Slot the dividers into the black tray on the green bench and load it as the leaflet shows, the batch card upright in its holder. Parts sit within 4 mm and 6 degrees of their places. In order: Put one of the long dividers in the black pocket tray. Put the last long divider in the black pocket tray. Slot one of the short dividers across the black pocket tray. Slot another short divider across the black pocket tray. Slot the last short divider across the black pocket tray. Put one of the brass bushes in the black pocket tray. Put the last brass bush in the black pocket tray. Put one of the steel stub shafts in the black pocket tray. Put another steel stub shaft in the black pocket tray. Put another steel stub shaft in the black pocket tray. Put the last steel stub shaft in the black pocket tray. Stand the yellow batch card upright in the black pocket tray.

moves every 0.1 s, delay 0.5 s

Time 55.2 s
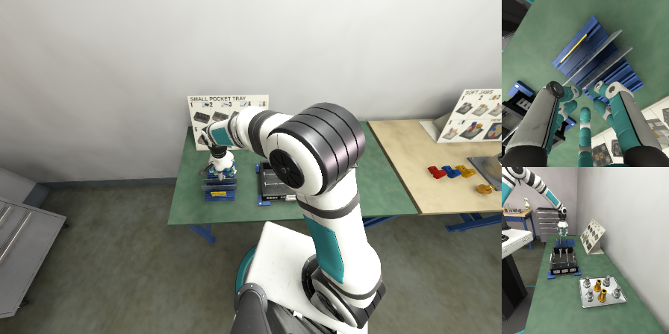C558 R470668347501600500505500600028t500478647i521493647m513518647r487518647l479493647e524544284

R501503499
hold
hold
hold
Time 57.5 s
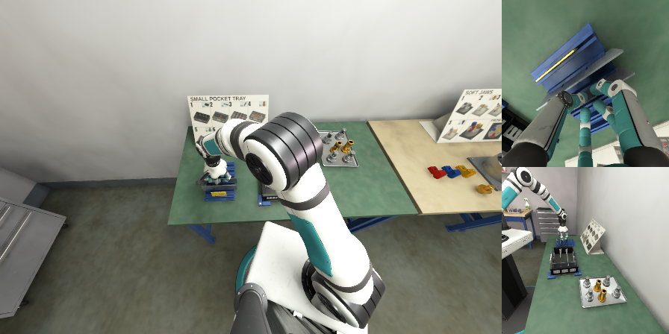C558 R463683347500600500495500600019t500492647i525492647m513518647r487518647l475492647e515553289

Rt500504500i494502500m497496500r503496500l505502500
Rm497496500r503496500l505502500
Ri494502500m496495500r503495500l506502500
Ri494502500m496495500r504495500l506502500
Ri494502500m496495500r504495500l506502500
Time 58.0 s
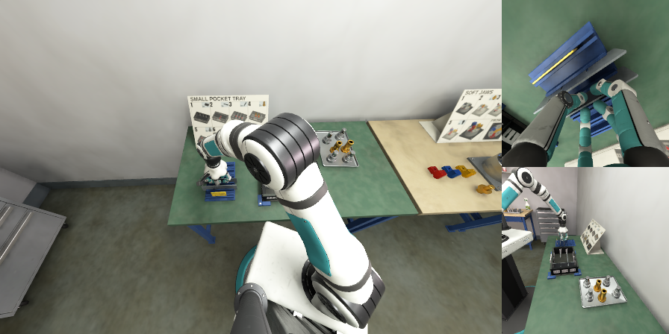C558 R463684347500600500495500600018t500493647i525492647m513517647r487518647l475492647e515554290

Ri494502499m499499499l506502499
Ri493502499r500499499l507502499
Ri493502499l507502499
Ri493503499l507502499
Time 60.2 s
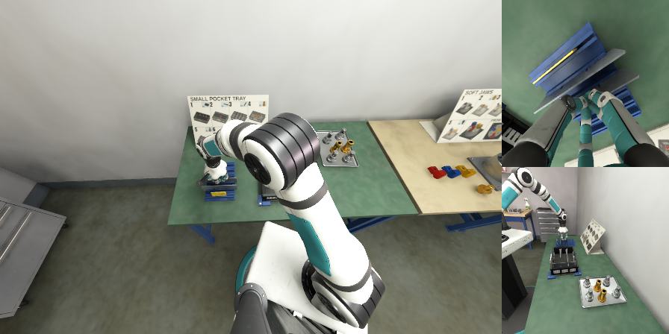C558 R463683347500600500495500600002t500498645i510498648m506511646r494511646l490498648e515553290

R529471500500514500500
R535486500500517500500
R537495501501518500500
R537498500501518501500
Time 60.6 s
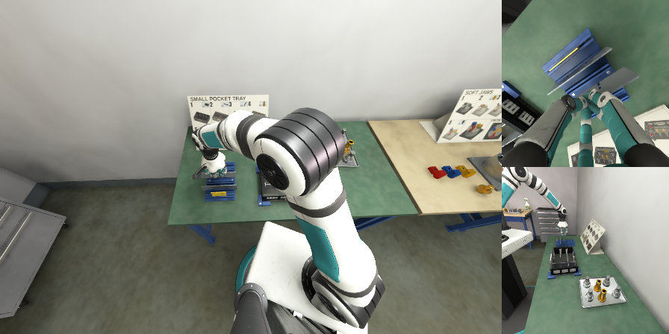C558 R464667347499600500496500600002t500498645i510498648m506511645r494511646l490498648e520547285

R537499500501519501500
R537499500501519500500
R537499500501518500500m486476481r514475480
R537499500501518501500
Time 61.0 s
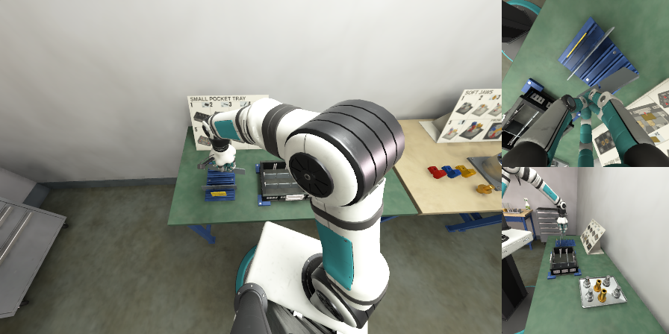C558 R477656347499600501519499598002t500498645i510498648m506511645r494511646l490498648e529539279

R537499499501518501500
R536499499500518500500
R536499500500518500500
R537500500501518500500
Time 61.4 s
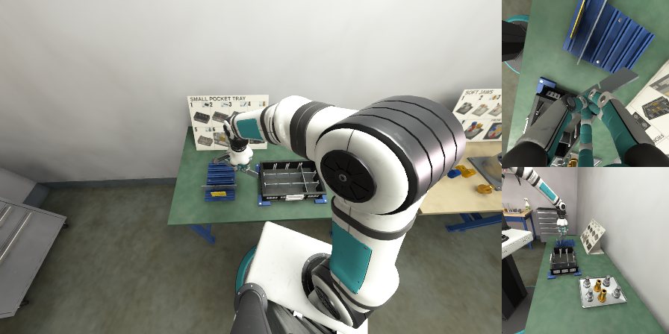C558 R493656348498600503546498589002t500498645i510498648m506511646r494511646l490498648e537535275

R537499500501518500500
R536499499501519500500
R536499499501519501500
R537499500501518501500
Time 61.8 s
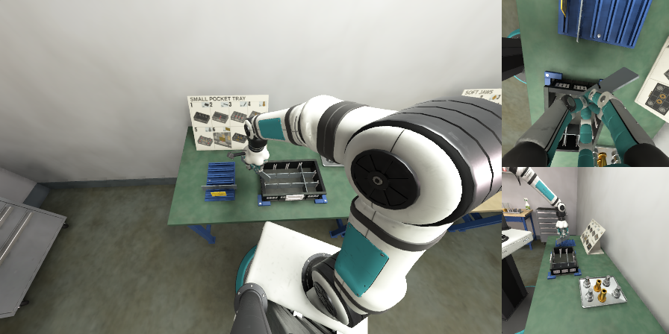C558 R511656348498600504571499570002t500498645i510498648m506511646r494511646l490498648e545532271

R537500500501518500500
R536501500501518500500
R533502499501517500500
R530504499501515500500
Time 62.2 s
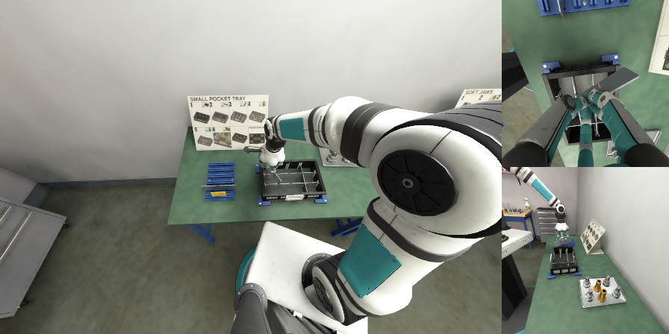C558 R524656349498600506586499550002t500498645i510498648m506511646r494511646l490498648e549531269

R525507500500512500500
R520509500500509500500t500520485m487476481r513475480
R513510499501506500500
R507509498501503500500
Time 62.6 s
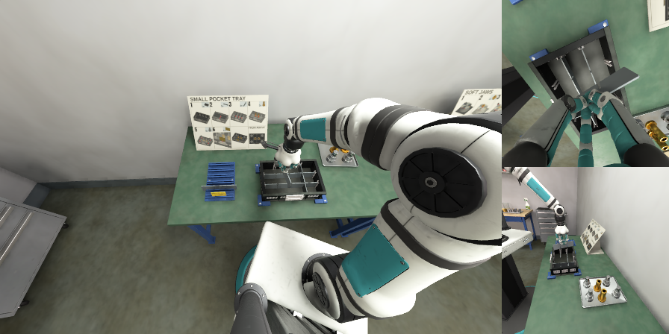C558 R540657349498600507597500525002t500498645i510498648m506511646r494511646l490498648e553530266

R503506499
R501503499500500499500
hold
hold
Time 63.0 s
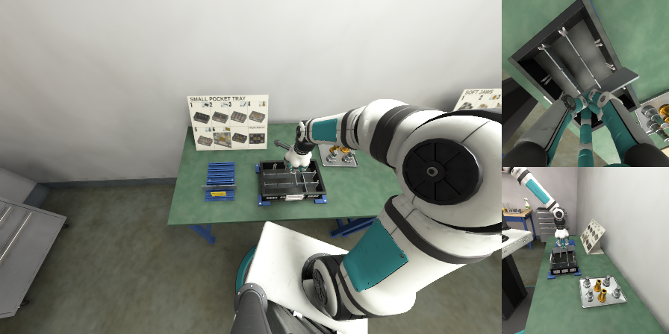C558 R550661349499600508600500508002t500498645i510498648m506511646r494511646l490498648e555530268

hold
hold
hold
hold
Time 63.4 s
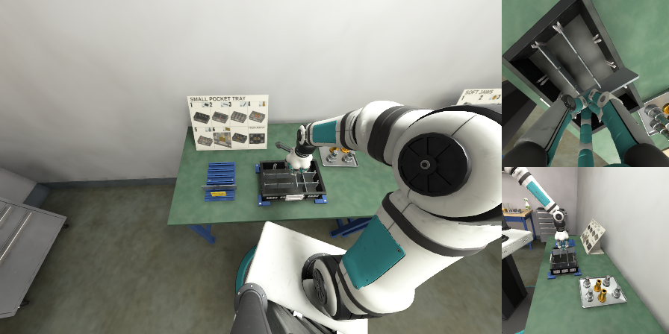C558 R551663349500600508600500506002t500498645i510498648m506511646r494511646l490498648e556531270

hold
R501503498501501502500
R501508497501502503500
R501510497
R501509498
R500506497
R500504497499500500500
R501504498497500500500
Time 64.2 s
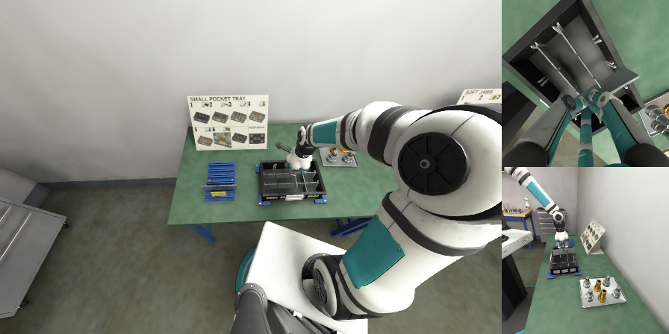C558 R551664349498600509600501505002t500498645i510498648m506511646r494511646l490498648e556531270

R501504500495500500500t500521485m488476482r512475481
R501505501495500500500
R500506502496500500500
R500507501497500500500
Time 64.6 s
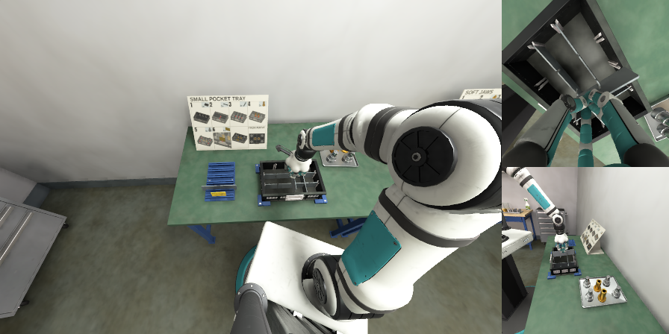C558 R551668348498600509600502505002t500498645i510498648m506511646r494511646l490498648e556532272

R500509500
R501512499
R501515499
R501515499
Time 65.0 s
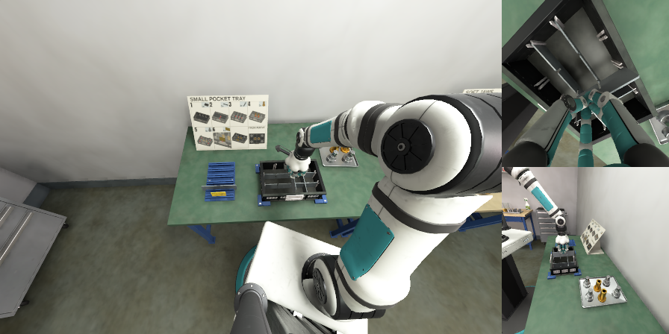C558 R551671349498600502600502505002t500498645i510498648m506511646r494511646l490498648e556534277

R500514499
R500514499
R501514498
R501511498
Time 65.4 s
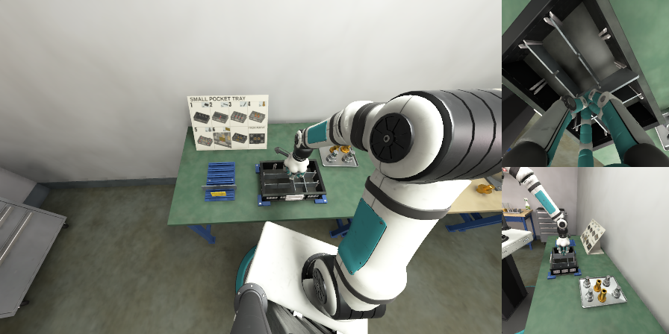C558 R551676349498600500600502505002t500499645i510498648m506511646r494511646l490498648e556536282

R500508499
R500504499
hold
Rt500521483r511474481
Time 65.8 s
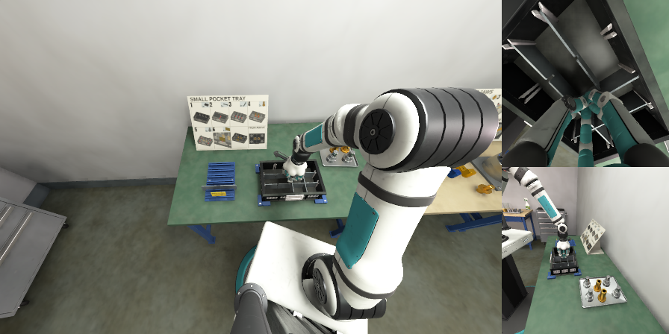C558 R551683349498600500600502505002t500499645i510498648m506511646r494511646l490498648e555539287

hold
Rt500516488i476507482m490482487r510481487l524507482
Rt500506497i491503495m497493496r503493496l509503495
Rt500500501i501500500m501500500r499500500l499500500
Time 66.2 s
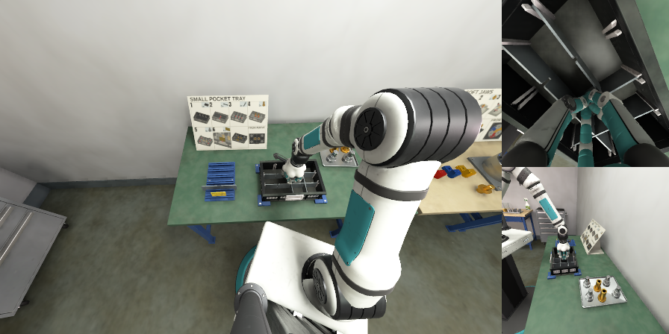C558 R551686349498600500600502505002t500499645i510498648m506511646r494511646l490498648e555540290

Rt500499500
Ri500500499m500500499r500500499l500500499
R501500499t500499499i501500499m500500499r500500499l499500499
Rt500497500i503500499m502501499r498501499l497499499
R500498499t500490501i507498499m505504500r495504500l494498499
R500496498t500485502i511497499m508508500r492508500l490497499
R501488498t500483503i514496499m509509501r491509501l487496499
R501478499i513496500m505506501r495505501l487496500
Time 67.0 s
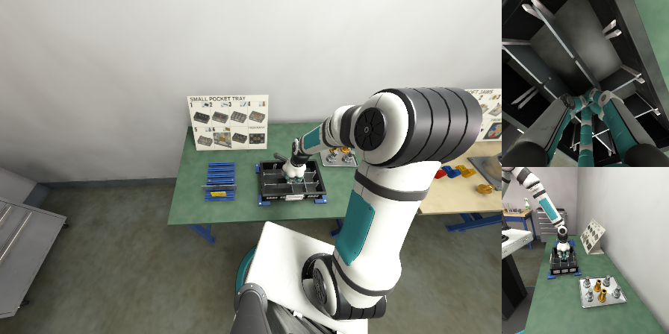C558 R551686349498600500600502504007t500497645i511497648m507514646r493514646l488497648e555540290

R499464499500499500500i505498500m501502501r499501501l495498501
R496455498500497500500t500498500i498500501m499499500r501499500l501500501
R485459496500492500500m498498500r502498500l504501501
R474470495500487500500m498497500r502497500
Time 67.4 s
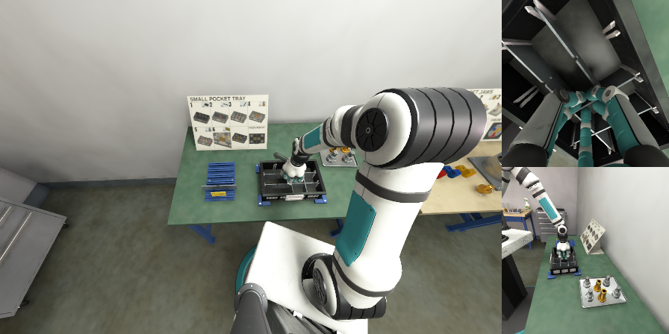C558 R551684349498600500600502504024t500486646i517495646m513519646r487519646l484495646e555540289

R467484495500483500500
R465495495499482500500i499500500m498497500r502497500
R465500495499482500500
R466501495500482500500
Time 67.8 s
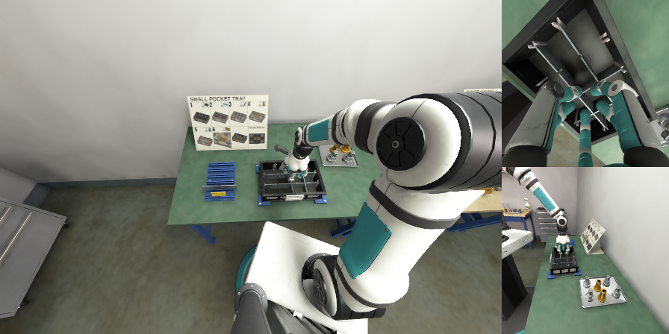C558 R549668349498600501600502508034t500478647i524493647m516522647r484522647l476493647e555534279

R466500494501482500500
R465500494500482500500
R465501494500482501500
R466501494500481501500
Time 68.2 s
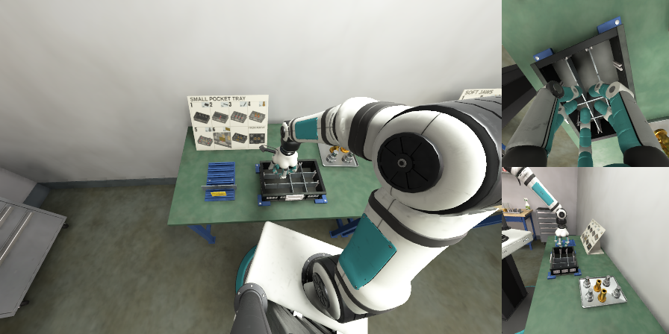C558 R535663347499600499594501533029t500478647i522493647m514519647r487518647l479493647e552532273

R466500494500481501500
R465501494500482500500
R465501495500482500500
R465501495500482501500
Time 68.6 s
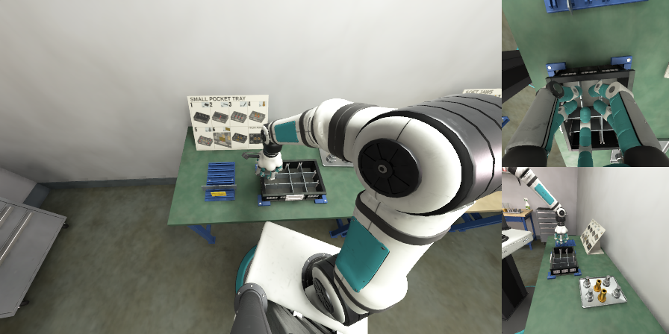C558 R519663345500600499582501558028t500478647i521493647m513518647r487518647l479493647e547533274

R465500495500482501500
R466500494500482500500
R466500494501482500500
R466501494501482501500
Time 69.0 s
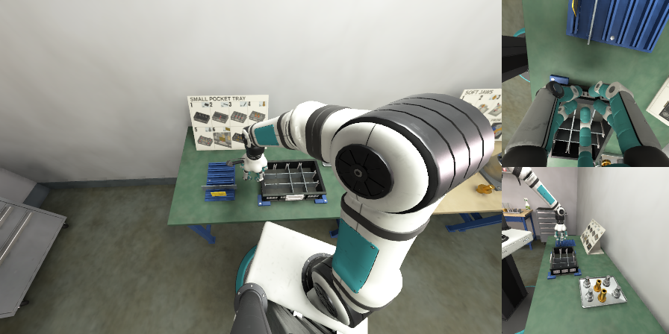C558 R502664343500600499559501581028t500478647i521493647m513518647r487518647l479493647e539535275

R465503494500482501500
R466505494500482500500
R468509495500483500500
R471513495500485501500
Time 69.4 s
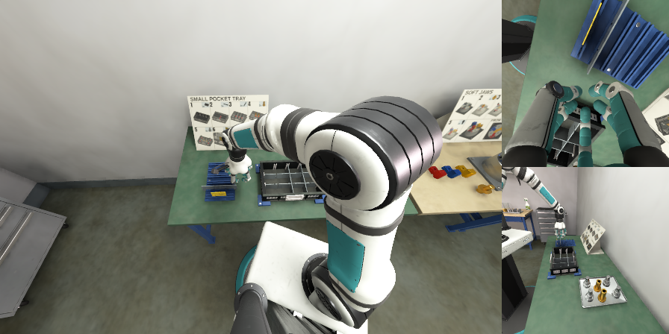C558 R488665341500600499538500593028t500478647i521493647m513518647r487518647l479493647e534537277

R478518496500489501500
R486521497500492500500
R493519498
R498513499500499501500
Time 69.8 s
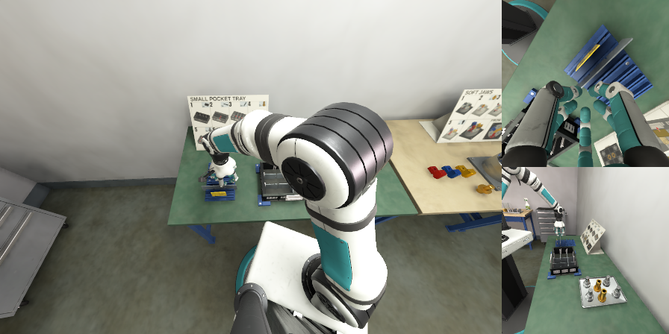C558 R473667339501600500511500599028t500478647i521493647m513518647r487518647l479493647e527540278

R500507500
R501503500
R501500499
hold
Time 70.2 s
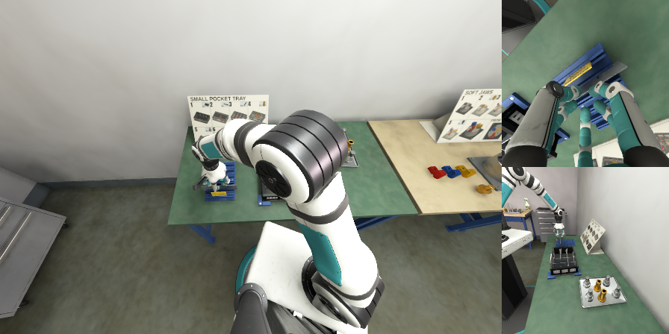C558 R464675337501600500495500600028t500478647i521493647m513518647r487518647l479493647e519546282

R501499499
hold
hold
hold
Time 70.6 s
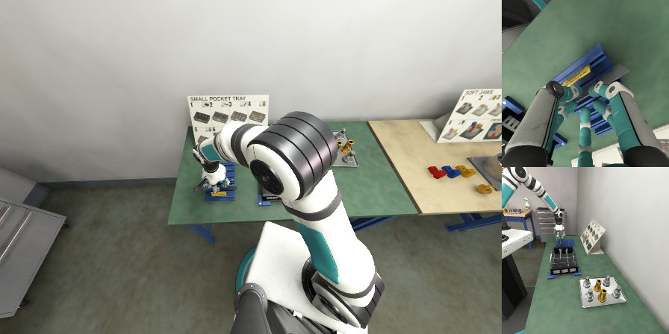C558 R464678337500600500495500600028t500478647i521493647m513518647r487518647l479493647e517548283

hold
R500499500
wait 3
Rt500508501i504499500r500501500l496499500
hold
Rt500508500
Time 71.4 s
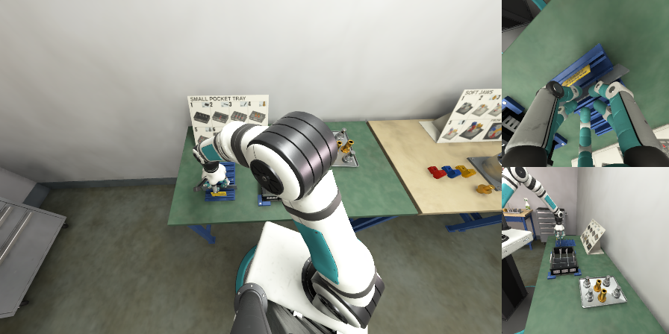C558 R463678338500600500495500600028t500478647i521493647m513518647r487518647l479493647e517548284

Rt500508499
hold
hold
hold
hold
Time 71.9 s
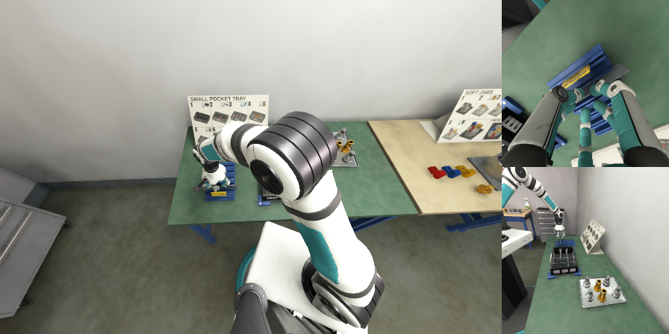C558 R463678338500600500495500600024t500485648i524492647m513518647r487518647l476492647e517548284

hold
R502504499501500500500
R502508498
R501510498
R501510499
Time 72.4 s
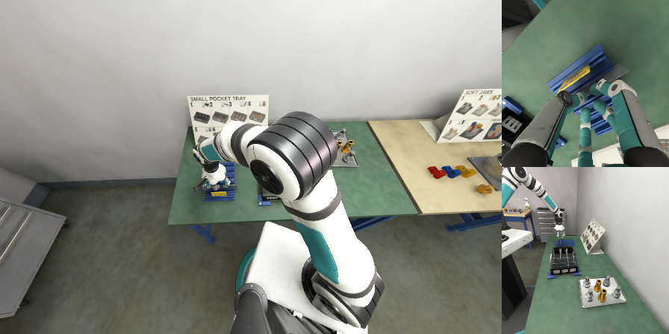C558 R463678338500600500495500600019t500492647i525492647m513518647r487518647l475492647e517548284

R501508500
R501504500
hold
hold
hold
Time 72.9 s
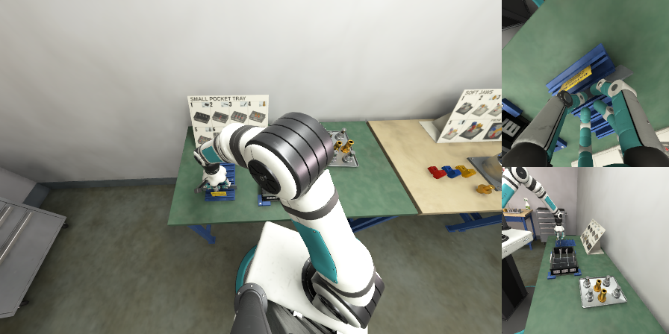C558 R464682337500600500495500600019t500492647i525492647m513518647r487518647l475492647e516549284

Rt500503500i496501500m498497500r502496500l504501500
Rt500504500i495502500m497496500r503495500l506502500
Ri494502500m497496500r503495500
Ri494502500m497496500r504495500l506502500
Ri494502500m497496500r504495500l506502500
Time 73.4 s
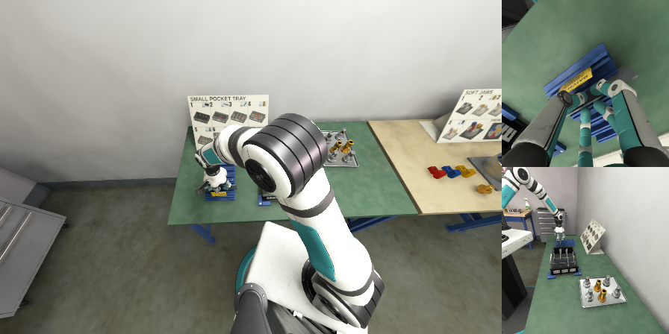C558 R464684337500600500495500600019t500492647i525492647m513518647r487518647l475492647e516550285

Ri494502499m497495500r504495499l506502499
Ri494502499m497495500r501499499l507502499
Ri494502499m500499499l506502499
Ri494502500r500499499l506502500
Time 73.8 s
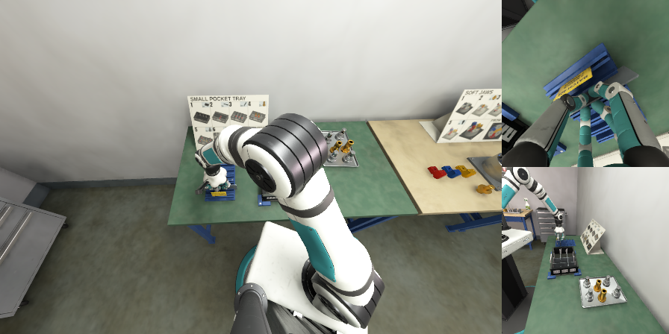C558 R464684337500600500495500600010t500495647i520494647m510514647r490514647l480494647e516550285

Ri494502499l507503499
Ri493503498l508503499
Ri491504500l510504500
Ri491504500
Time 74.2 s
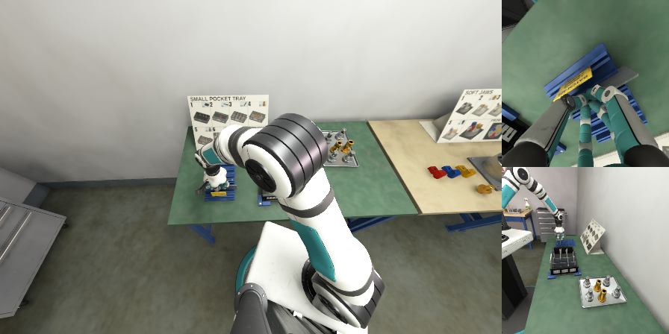C558 R464684337500600500495500600006t500495647i515495647m508511648r492512648l486495648e516550285

Rt500505497i488504495m496494497r504493496l513505493
Rt500513491i479507483m489485489r511484488l524508481
Rt500520486i470510473m484477481r516476480l533511471
Rt500520486i468510472m484476479r517475478l534511470
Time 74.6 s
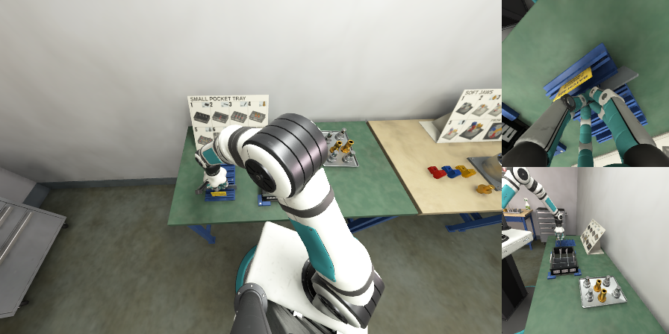C558 R464684337500600500495500600007t500495647i512496649m509513647r492512647l488496650e516550285

Ri469509474r516475479
hold
Rr515475479l533509472
hold
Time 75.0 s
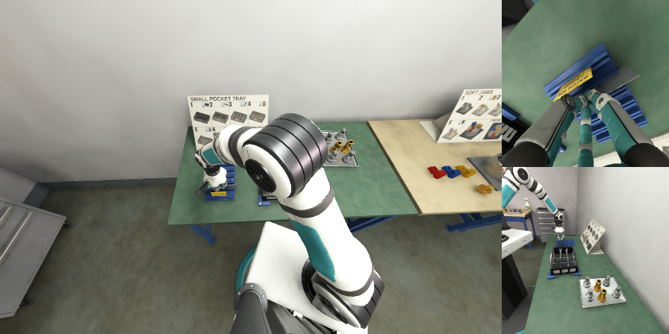C558 R464684337500600500495500600003t500497645i510497649m507511646r494511646l490497650e516550285

R501494499
R501484499
R500470499
R501457499
R505452500500503500500
R513453501500508500500
R521463502500512500500
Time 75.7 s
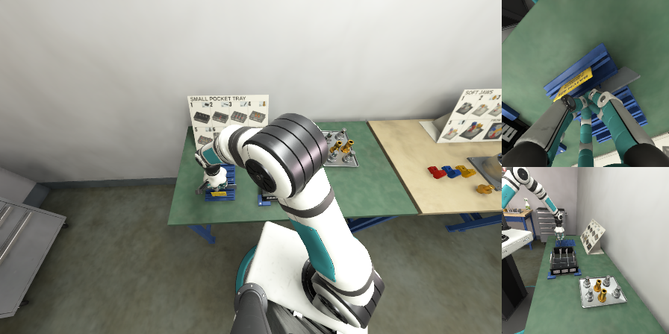C558 R464683337500600500495500600002t500498645i510498648m506511646r494511646l490498649e516550285

R526479503500516501500t500519486m486476481r514475480
R529492503500518501500
R530498503501518500500
R530499504501518500500
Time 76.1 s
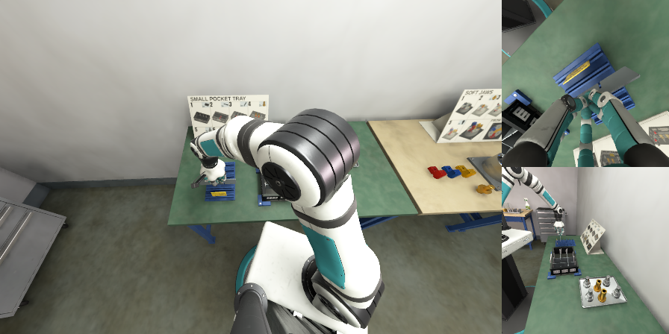C558 R465667338500600501497499600002t500498645i510498648m506511646r494511646l490498649e522543279

R530499504501518501500
R529499503501518501500
R529499503501518500500
R530499503501519500500
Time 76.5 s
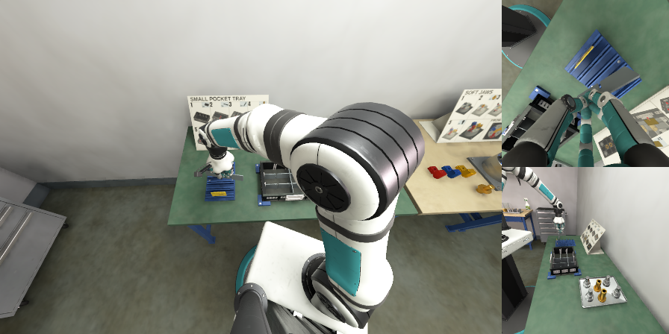C558 R475656339499600501520499598002t500498645i510498648m507511646r494511646l490498649e531537274

R530499503501519501500
R530499503501518501500
R530499503501518500500
R529499504501518500500
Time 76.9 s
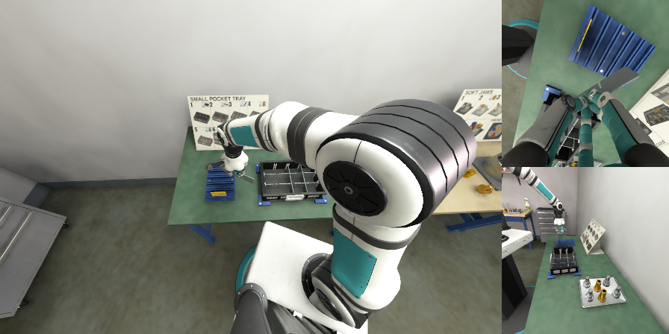C558 R488656341498600503546498589002t500498645i510498648m506511646r494511646l490498649e537534272

R529500504501518501500
R530499503501518501500
R530499503501518500500t500520485m487476481r513475480
R529499503501518500500
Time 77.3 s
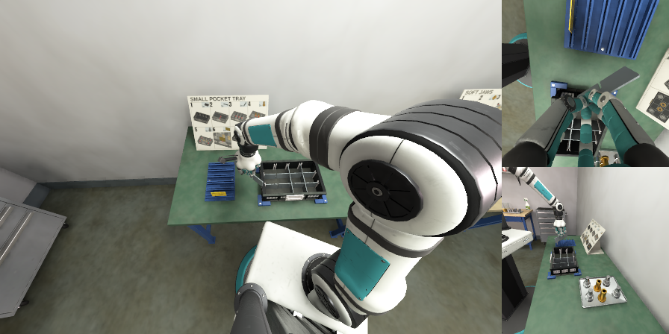C558 R501656343498600504569498572002t500498645i510498648m506511646r494511646l490498649e542532269

R529500503501518500500
R528501503501518501500
R526504503500516501500
R523506502500514500500
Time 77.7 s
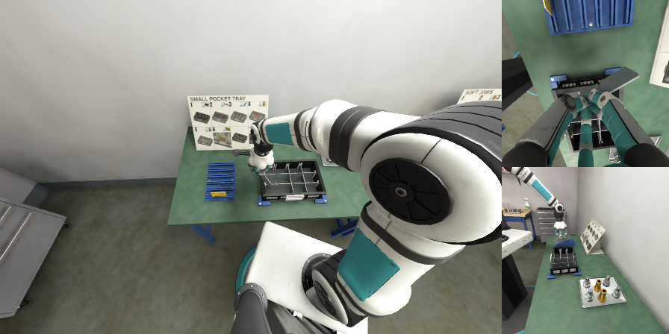C558 R513657345498600506586499550002t500498645i510498648m506511646r494511646l490498649e547531267

R518508501501511500500
R513509501501508500500
R508510500
R504508499500502499500
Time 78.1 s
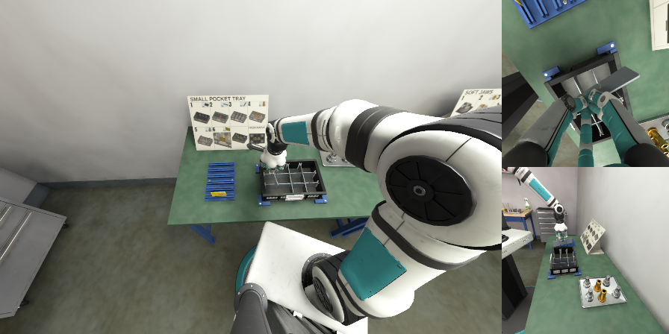C558 R526657347499600508597500525002t500498645i510498648m507511646r494511646l490498649e550530266

R502505499
hold
Rm488476482r512475481
R500499498
